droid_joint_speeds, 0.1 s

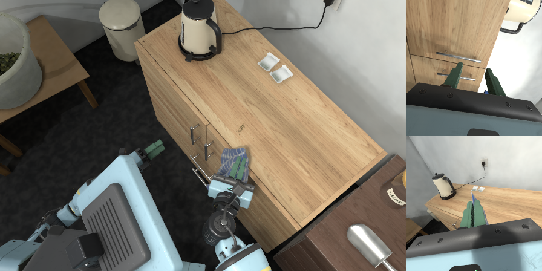R joints 69 132 8 137 74 -50 -101, 467 -365 806, 95 -20 -26, -21 -98 0, 4. L joints 68 13 -46 97 14 -16 -74, 634 -61 428, 71 -71 4, -2 3 100, 50. Torso joints 204. Camera 121 -319 1767, 39 7 -92, 12 -99 -2

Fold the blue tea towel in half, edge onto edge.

[0.42, 0.31, -0.59, 0.04, 0.00, 0.33, -0.05, 0.95, -0.01, 0.00, 0.00, -0.01, 0.00, 0.01, 0.00, 0.54, 0.005]
